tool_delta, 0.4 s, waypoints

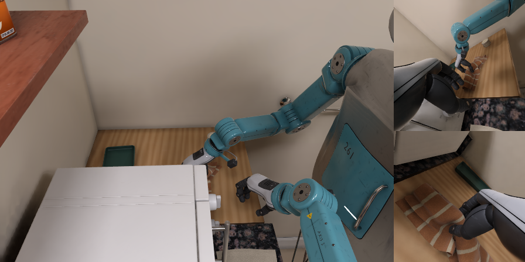R -6 771 737, 1 100 0, -100 1 -7, 8, tips 15 32 125, 21 56 126, 4 55 125. L 143 636 537, -16 97 20, 59 26 -77, 35, tips 15 -21 124, 21 -72 125, 4 -71 125. Base. Camera 1704, 0 60 80, 100 0 0

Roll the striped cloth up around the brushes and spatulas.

R500499502501500500515t500490500i500515502m500513502 L500500500500500500501t500500500i500500500m500500500 B500500500
